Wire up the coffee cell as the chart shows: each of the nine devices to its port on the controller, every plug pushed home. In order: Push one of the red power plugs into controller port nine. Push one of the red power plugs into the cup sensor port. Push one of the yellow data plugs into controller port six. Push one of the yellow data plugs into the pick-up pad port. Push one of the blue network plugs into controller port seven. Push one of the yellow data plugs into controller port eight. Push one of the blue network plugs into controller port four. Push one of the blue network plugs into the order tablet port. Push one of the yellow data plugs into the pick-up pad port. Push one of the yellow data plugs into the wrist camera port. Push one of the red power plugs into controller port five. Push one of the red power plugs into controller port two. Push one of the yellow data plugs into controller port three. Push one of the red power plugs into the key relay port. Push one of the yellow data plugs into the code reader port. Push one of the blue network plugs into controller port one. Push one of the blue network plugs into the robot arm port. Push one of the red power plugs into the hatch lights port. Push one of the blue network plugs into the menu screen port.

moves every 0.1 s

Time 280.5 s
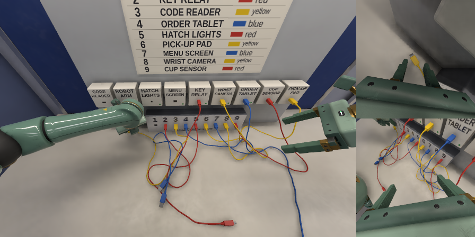C544 R578574311445577533551500586108e641548231 L449616353470584546584500555041e404561291 E497544

hold
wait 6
L499501500
L498503502
L497507503
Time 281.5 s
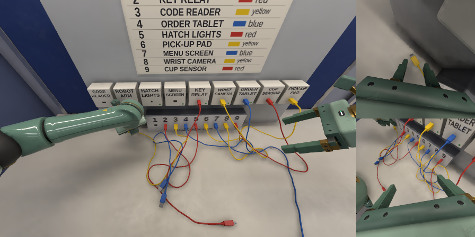C544 R578574311445577533551500586108e641548231 L448617354470584546584500555041e404561291 E497544

L497509504
L496511505
L495511505
L496509504
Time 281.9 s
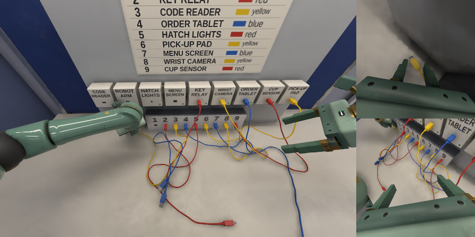C544 R578574311445577533551500586108e641548231 L447621356470584546584501555041e404563290 E497544

L497507503
L498505502
L498503502
hold
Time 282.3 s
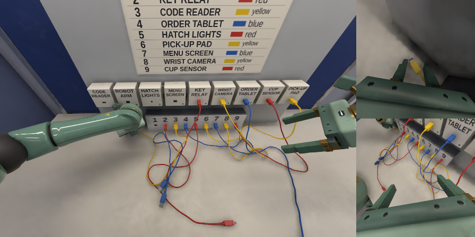C544 R578574311445577533551500586108e641548231 L445624357470584546584500555041e404564290 E497544

hold
hold
L500499499500500500460
hold
hold
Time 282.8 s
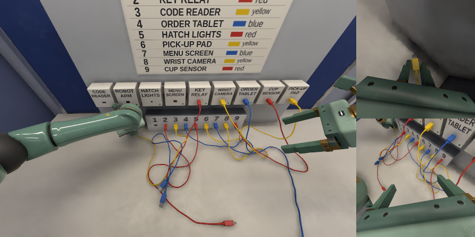C544 R578574311445577533551500586108e641548231 L445624357470584546584500555016e404564290 E497544

hold
hold
hold
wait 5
L500499498
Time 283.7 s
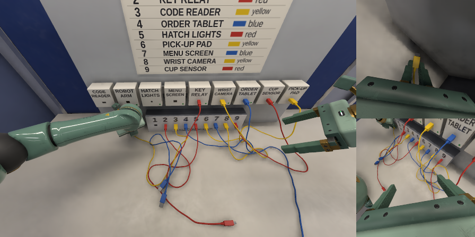C544 R578574311445577533551500586108e641548231 L445624357470584546584500555016e404564290 E497544

L501497497
L500495494
L500492492
L500490488
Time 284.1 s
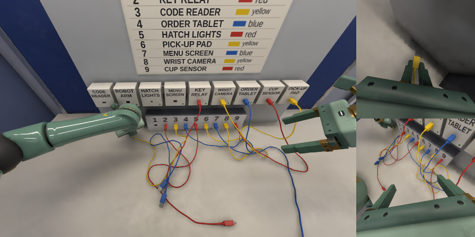C544 R578574311445577533551500586108e641548231 L446621354470584546584500555016e403564289 E497544

L500489485500501500500
L498489482500503500500
L496489480500504500500
L494489477500506500500
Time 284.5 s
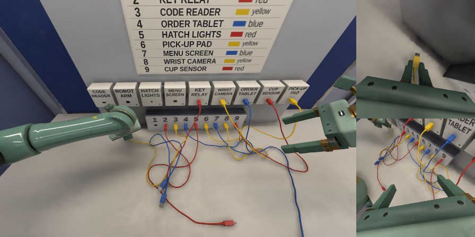C544 R578574311445577533551500586108e641548231 L444617346472583548586500551016e398562286 E497544

L493489474500507500500
L492489473500507500500
L491489474500508500500
L491487476500509500500
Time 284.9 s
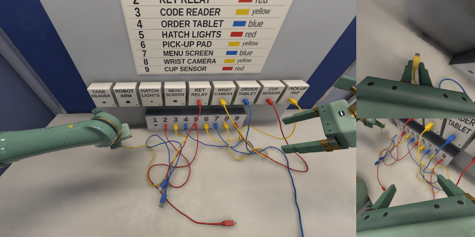C544 R578574311445577533551500586108e641548231 L441612335478583551592499540016e388559279 E497544

L491485478500509500500
L491481482499510500500
L490478486499511500500
L489475489500512500500
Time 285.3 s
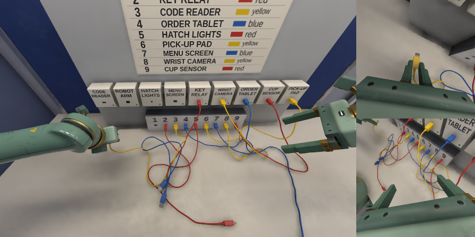C544 R578574311445577533551500586108e641548231 L437603328487583554597499525016e379555270 E497544

L489474492500512500500
L491474496500511500500
L492473500500509500500
L494474505500508500500
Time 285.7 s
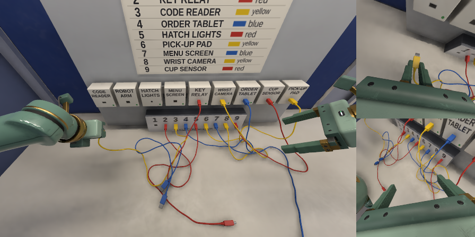C544 R578574311445577533551500586108e641548231 L433592327495583555599499510016e373549261 E497544

L496475511500506500500
L497477515500504500500
L498478518500504500500e503489507
L499482519
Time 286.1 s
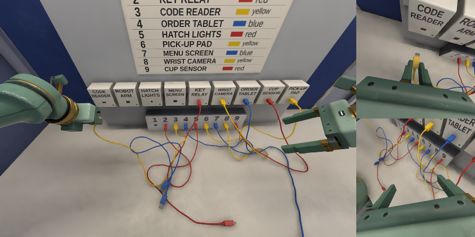C544 R578574311445577533551500586108e641548231 L432582334499583555600499503016e373544262 E497544

L499486519500502500500
L498492519
L499495519
L499497516
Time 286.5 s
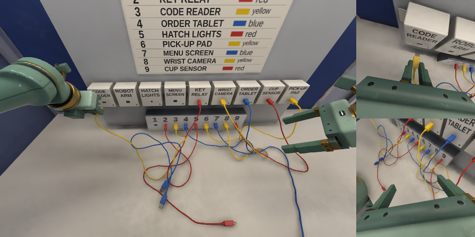C544 R578574311445577533551500586108e641548231 L432579342500584555600499502016e376543266 E497544

L499498514
L499499510
L500499506
hold
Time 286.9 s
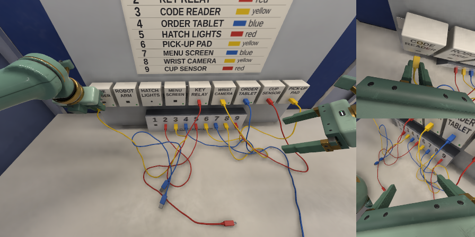C544 R578574311445577533551500586108e641548231 L432579346500583555600499502016e377543269 E497544

hold
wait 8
L500499500501500500500
L500499501501500499500
L500499503
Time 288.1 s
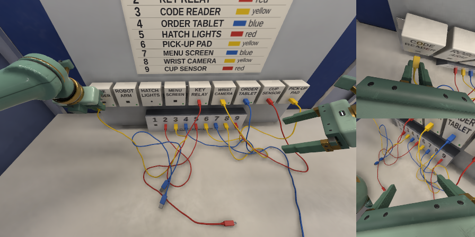C544 R578574311445577533551500586108e641548231 L432579346500583556600499502016e377543269 E497544

L500499504
L500500505
L499500504
hold
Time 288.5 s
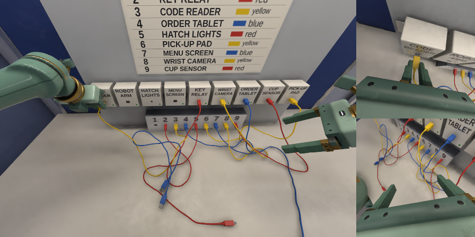C544 R578574311445577533551500586108e641548231 L431579348500583556600498502016e378543270 E497544

hold
L500500501
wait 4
L500500502
L500500504
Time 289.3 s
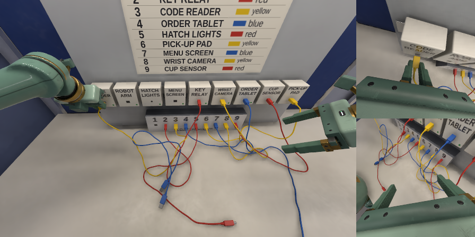C544 R578574311445577533551500586108e641548231 L431579348500583556600498502016e378543270 E497544

L500500505
L500500506
L500500507
L499500507
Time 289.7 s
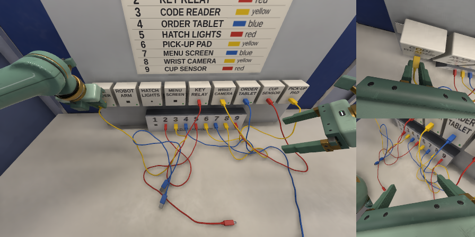C544 R578574311445577533551500586108e641548231 L432579349500583555600498502016e379544271 E497544

L499500506
hold
L499500505501500500500
hold
hold
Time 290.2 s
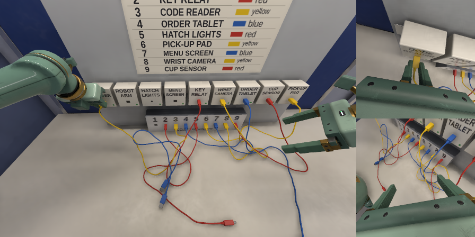C544 R578574311445577533551500586108e641548231 L432579350501584555600498501016e379544272 E497544

hold
hold
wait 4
L500500503
L500500501
